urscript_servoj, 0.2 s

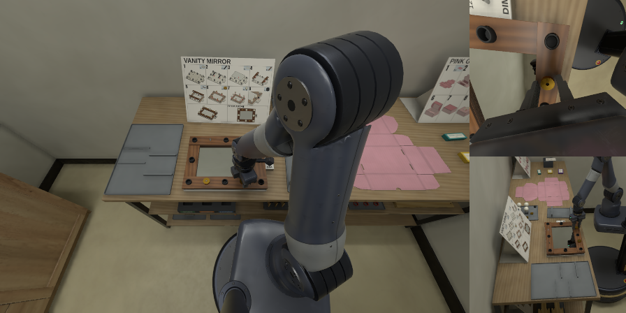R joints -38 31 117 0 32 -86, 308 194 862, 0 0 -100, -83 -56 0, 35. Torso joints 504. Base. Camera 8 168 1515, 52 10 -85, 20 -98 0
servoj([-0.6609, 0.5424, 2.0413, 0.0038, 0.5598, -1.5026])
rq_move(174)
set_torso([0.504])
set_base([0.000, 0.000, 0.0000])

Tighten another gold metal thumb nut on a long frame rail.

servoj([-0.6614, 0.5446, 2.0396, -0.0006, 0.5605, -2.0044])
